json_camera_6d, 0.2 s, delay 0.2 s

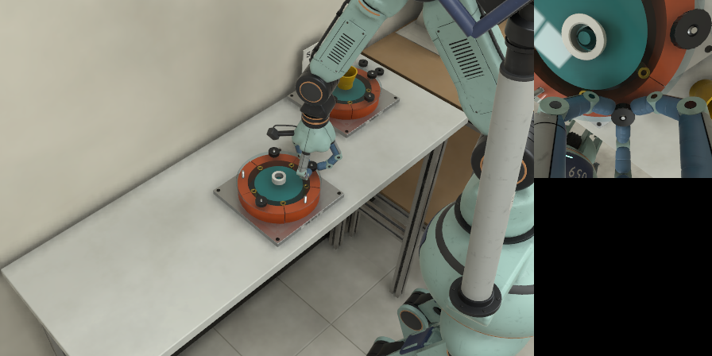R 102 -20 1467, 0 69 72, 45 -64 62, 21, tips 0 -18 132, 16 9 132, -16 9 132. Base. Camera 1932, 1 -69 -72
{"arm": {"position": [0.102, -0.020, 1.467], "rotation": [-0.894, -0.324, 0.308, 0.447, -0.642, 0.622], "gripper": 0.021, "thumb": [0.000, -0.018, 0.132], "index": [0.016, 0.009, 0.132], "middle": [-0.016, 0.009, 0.132]}, "base": [0.000, 0.000, 0.000]}

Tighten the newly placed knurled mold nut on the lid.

{"arm": {"position": [0.102, -0.019, 1.466], "rotation": [-0.253, -0.695, 0.673, 0.967, -0.178, 0.181], "gripper": 0.006, "thumb": [0.000, -0.015, 0.129], "index": [0.010, 0.005, 0.129], "middle": [-0.011, 0.005, 0.128]}, "base": [0.000, 0.000, 0.000]}
